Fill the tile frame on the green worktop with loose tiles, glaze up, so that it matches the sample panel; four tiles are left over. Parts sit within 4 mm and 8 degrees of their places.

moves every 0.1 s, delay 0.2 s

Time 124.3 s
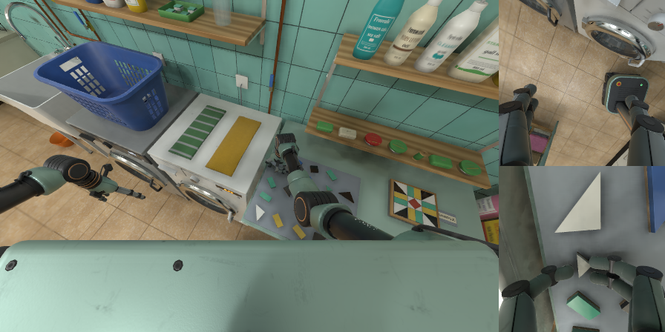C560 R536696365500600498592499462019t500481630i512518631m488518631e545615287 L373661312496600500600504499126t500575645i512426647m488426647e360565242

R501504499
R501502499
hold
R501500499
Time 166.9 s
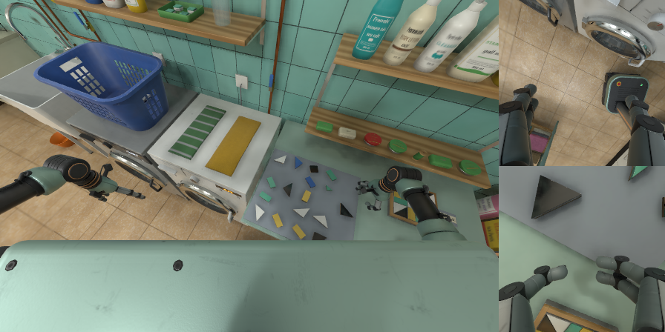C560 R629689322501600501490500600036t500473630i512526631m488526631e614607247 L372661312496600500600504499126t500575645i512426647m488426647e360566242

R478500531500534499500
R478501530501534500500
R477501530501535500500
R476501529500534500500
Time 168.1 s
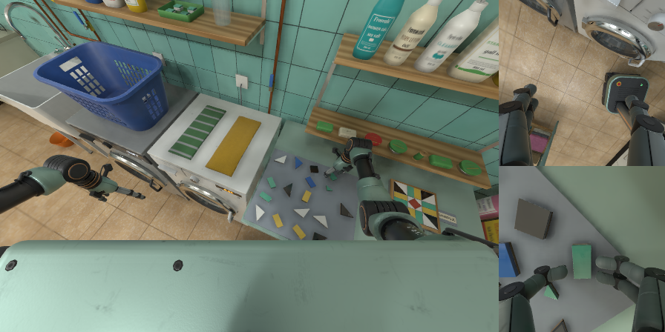C560 R606693357501600498593499538036t500473630i512526631m488526631e588615279 L373661312496600500600504499126t500575645i512426647m488426647e360565242

hold
hold
R501501499
R501502498
R501505498500501500500
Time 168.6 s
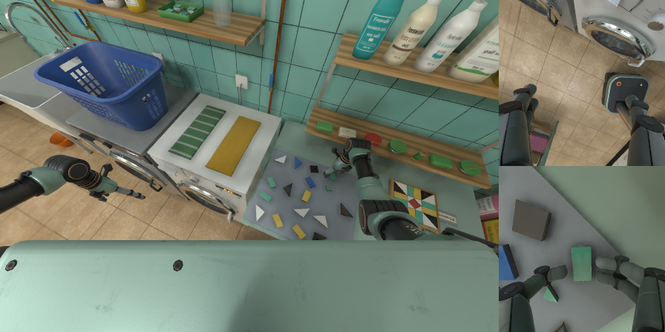C560 R605693357501600499593499538036t500473630i512526631m488526631e587614280 L372661312496600500600504499126t500575645i512426647m488426647e360566242

R502507498
R502508498
R501507498
R500506499
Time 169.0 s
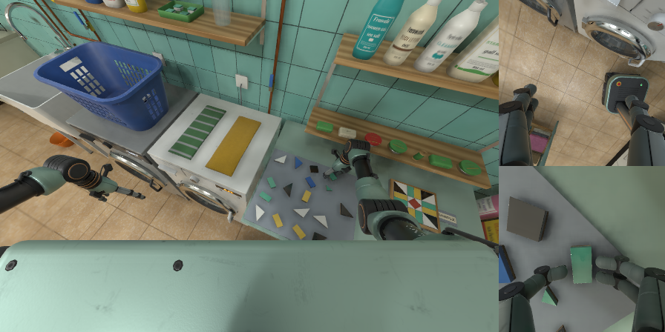C560 R606696357501600498593499537036t500473630i512526631m488526631e587614281 L372661312496600500600504499126t500575645i512426647m488426647e360566242

R501504499
R501502499
hold
hold
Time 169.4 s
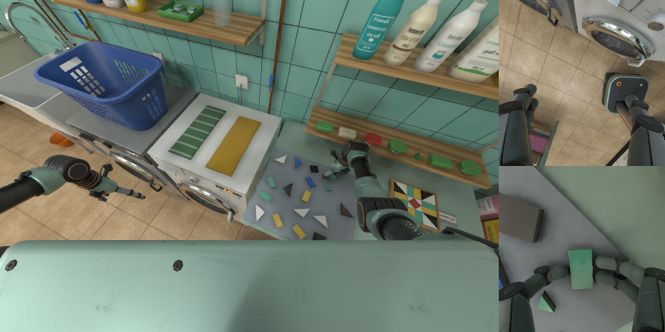C560 R606698357501600498593499537036t500473630i512526631m488526631e586614282 L372661312496600500600504499126t500575645i512426647m488426647e360565242

hold
hold
R501500498
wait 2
R501500498t500505500i500495500m500495500
hold
Rt500505500i500495500m500495500
Rt500503500i500495500m500495500
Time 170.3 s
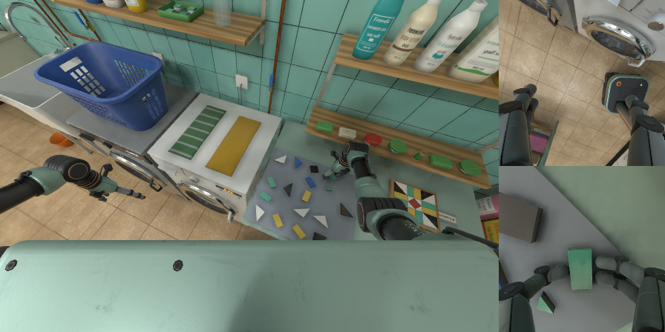C560 R606699357502600499593499537035t500473630i512525631m488525631e586614282 L372661312496600500600504499126t500575645i512426647m488426647e360566242

Ri500495500m500495500
Rt500498500i500499500m500499500
Rt500500499i500499499m500499499
Rt500501498
Rt500504498i500497499m500497499
R500500499t500504499
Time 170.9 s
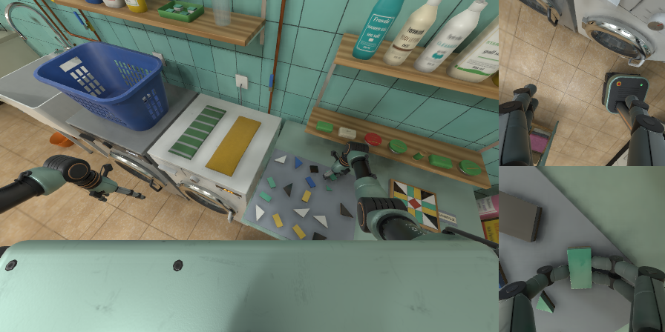C560 R606699356502600498593499537026t500476629i512520631m488520631e586614282 L372661312496600500600504499126t500575645i512426647m488426647e360566242

hold
R500499499
R500498499
R501495499
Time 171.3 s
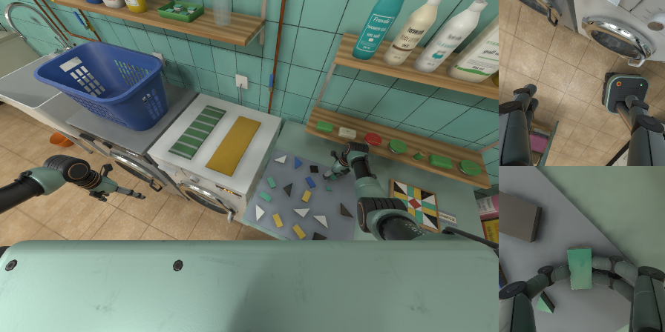C560 R606699356502600499593499537025t500477629i512519630m488519630e586614282 L372661312496600500600504499126t500575645i512426647m488426647e360566242

R501491499
R501489499
R500489499
R501490498
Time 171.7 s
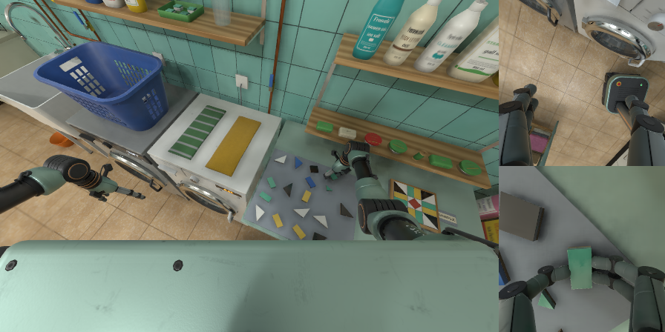C560 R606697356502600498593499537025t500477629i512519631m488519631e587614281 L372661312496600500600504499126t500575645i512426647m488426647e360565242

R503492494
R508495487500502501500
R514496480500503500500
R520497473500504500500
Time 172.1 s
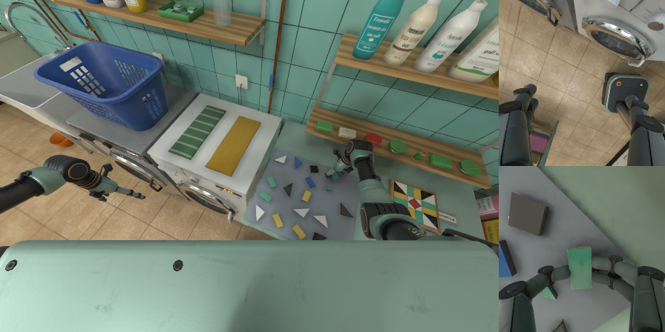C560 R607693355502600498593499537025t500477629i512519631m488519631e588615278 L372661312496600500600504499126t500575645i512426647m488426647e360565242

R523498468500504500500
R524498466500504501500
R524498465500504500500
R523498467500505500500
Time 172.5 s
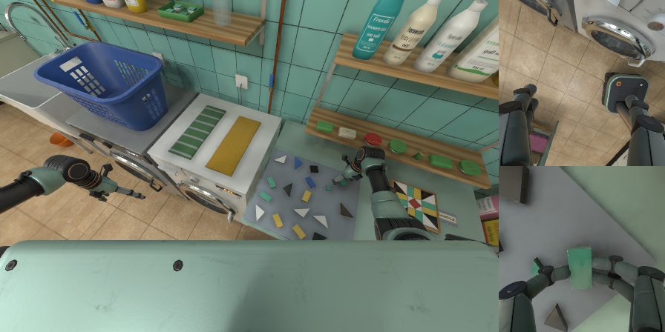C560 R615693344501600498595499532025t500477629i512519631m488519631e595616268 L372661312496600500600504499126t500575645i512426647m488426647e360565242

R523498466500505500500
R525498465500504501500
R525498464500504501500
R524499464500505500500
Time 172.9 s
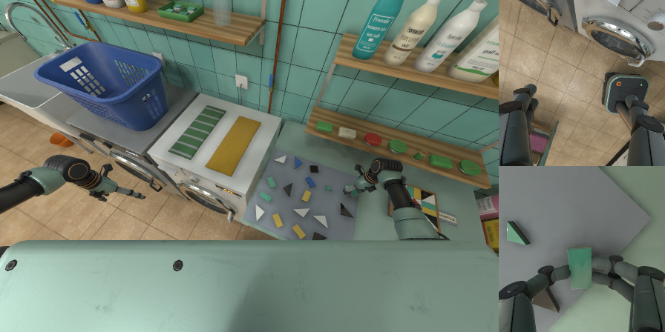C560 R624692331501600498597499525025t500477629i512519631m488519631e605613255 L372661312496600500600504499126t500575645i512426647m488426647e360566242

R523499464500505500500
R524500464500504500500
R524500464500504500500
R523501464500504500500
